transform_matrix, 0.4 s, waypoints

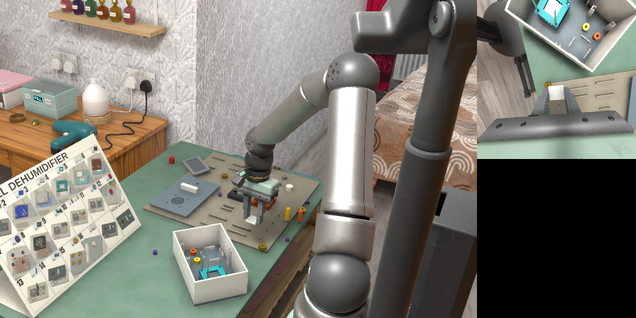R 362 -329 116, 0 4 -100, 100 -7 0, 29. Base. Camera -114 744 921, 39 -79 -47, -88 -46 5
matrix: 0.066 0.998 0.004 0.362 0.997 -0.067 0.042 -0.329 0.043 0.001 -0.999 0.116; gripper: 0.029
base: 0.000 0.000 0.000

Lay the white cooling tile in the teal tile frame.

matrix: 0.525 0.851 0.022 0.375 0.844 -0.524 0.112 -0.190 0.106 -0.040 -0.994 0.135; gripper: 0.020
